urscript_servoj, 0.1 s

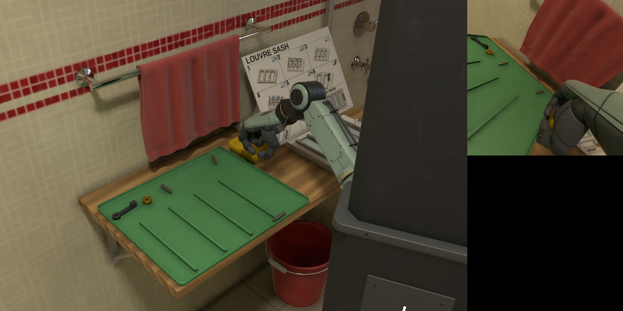R joints -51 4 116 13 -81 -18, 339 431 74, 2 5 -100, 31 95 5, 0, tips 22 42 129, 24 71 131, 8 52 89, -14 48 79. Torso joints 641. Base. Camera -752 54 832, 77 32 -55, 38 -93 0
servoj([-0.8979, 0.0615, 2.0227, 0.2304, -1.4197, -0.3162])
rq_move(255)
set_thumb([0.022, 0.042, 0.129])
set_index([0.024, 0.071, 0.131])
set_middle([0.008, 0.052, 0.089])
set_ring([-0.014, 0.048, 0.079])
set_torso([0.641])
set_base([0.000, 0.000, 0.0000])

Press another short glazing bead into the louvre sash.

servoj([-0.8868, 0.1068, 1.9542, 0.3043, -1.4143, -0.4173])
set_thumb([0.022, 0.043, 0.128])
set_index([0.024, 0.070, 0.131])
set_middle([0.008, 0.053, 0.089])
set_ring([-0.014, 0.049, 0.079])
